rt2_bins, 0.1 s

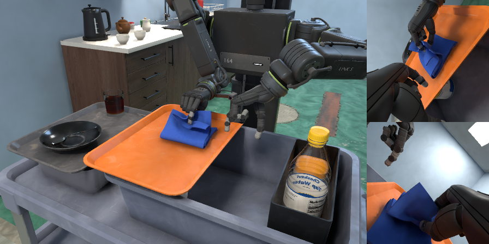R 549 -5 943, 67 -1 -75, 75 3 67, 0, tips 12 35 102, 13 49 104, 6 38 53, -8 36 47, -18 35 43. L 590 151 973, 30 -1 -95, 0 100 0, 42, tips 12 -2 104, 12 -77 105, 5 -37 62, -8 -34 55, -17 -33 50. Camera 1193 320 1291, -79 -43 -43, -48 88 0

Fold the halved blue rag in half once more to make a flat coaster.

0 128 128 128 128 128 128 255 128 128 128 128 128 128 128 128 128 128 128 128 128 128 128 128 128 128 128 128 128 122 128 128 128 128 128 128 128 128 128 128 128 128 128 128 128
